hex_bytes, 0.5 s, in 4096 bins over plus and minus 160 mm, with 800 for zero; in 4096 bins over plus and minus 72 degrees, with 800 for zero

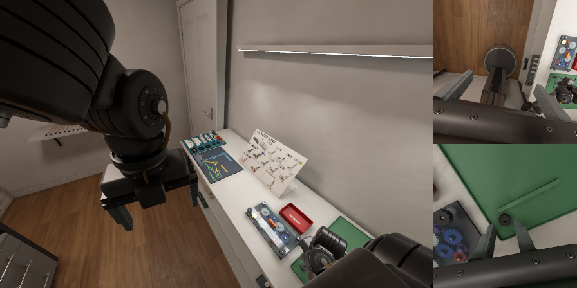R 376 750 212, 0 100 0, 29 0 -96, 34. L -102 262 157, 0 100 0, 92 0 39, 110. Base. Head -23 34. Camera 799, 0 57 83, 100 0 0

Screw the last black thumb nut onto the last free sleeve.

80680C890800800800B1F800800800800800800000800800800800800
